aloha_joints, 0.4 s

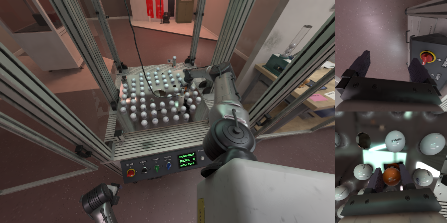R joints 92 101 -131 53 116 -39 0, 167 -906 893, 20 -28 -94, -82 -57 0, 40. L joints 24 -7 -41 85 11 -108 44, 446 -52 802, 0 0 -100, 0 -100 0, 94. Torso joints 374. Base. Head -80 50. Camera 174 -76 1519, 11 -63 -77, -98 -17 0
[0.420, -0.129, -0.719, 1.485, 0.189, -1.881, 0.768, 1.00, 1.600, 1.764, -2.289, 0.925, 2.029, -0.685, -0.004, 0.43, 0.374, 0.000, 0.000, 0.000, -1.397, 0.872]

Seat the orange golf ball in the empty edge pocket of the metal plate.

[0.421, -0.130, -0.718, 1.483, 0.190, -1.880, 0.768, 1.00, 1.645, 1.727, -2.414, 0.883, 2.138, -0.644, -0.057, 0.32, 0.374, 0.000, 0.000, 0.000, -1.395, 0.874]
